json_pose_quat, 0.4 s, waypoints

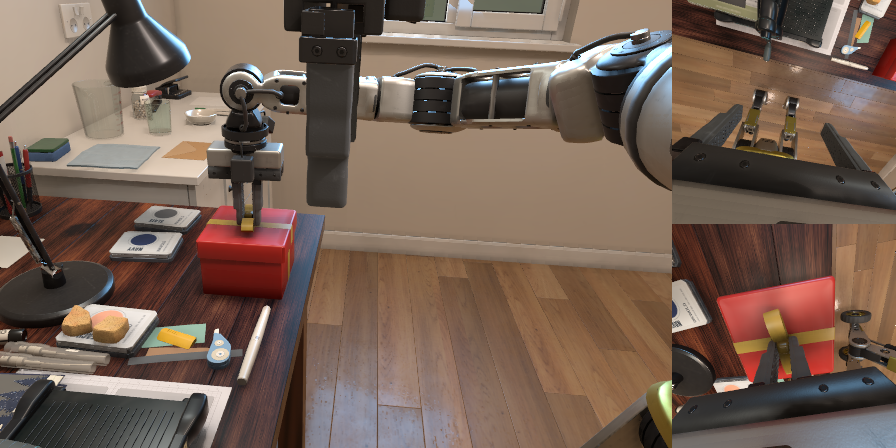R 508 -427 116, 0 0 -100, -100 -7 0, 16. L 341 -11 372, 0 0 -100, 0 -100 0, 110. Camera 322 288 467, 5 -90 -44, -100 -8 4
{"right": {"position": [0.508, -0.427, 0.116], "rotation": [0.000, 0.732, -0.682, 0.001], "gripper": 0.016}, "left": {"position": [0.341, -0.011, 0.372], "rotation": [0.000, 1.000, 0.000, 0.000], "gripper": 0.110}}

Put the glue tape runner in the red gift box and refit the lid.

{"right": {"position": [0.507, -0.428, 0.128], "gripper": 0.000}}
